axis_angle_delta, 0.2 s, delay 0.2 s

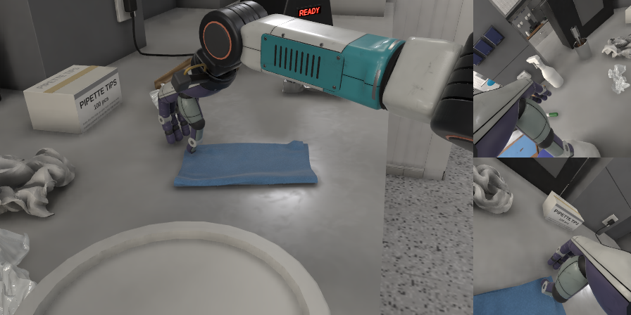R 606 -656 16, 4 -3 -100, 89 -44 5, 30, tips 15 25 121, 21 70 123, 4 70 123, -13 71 120, -28 72 108. L 565 -94 227, 0 0 -100, -100 0 0, 93, tips 15 10 122, 21 -103 119, 4 -105 123, -13 -106 119, -28 -102 98. Camera 320 -94 326, 28 -83 -48, -95 -31 -2

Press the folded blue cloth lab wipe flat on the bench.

right position: -0.2 0.1 2.1; rotation: 0.07 -0.26 -0.96 1.5; gripper: 3.0; thumb: 0.2 -0.1 0.1; ring: 0.0 0.1 -0.1; little: 0.0 0.0 0.0
left position: 0.1 0.0 0.0
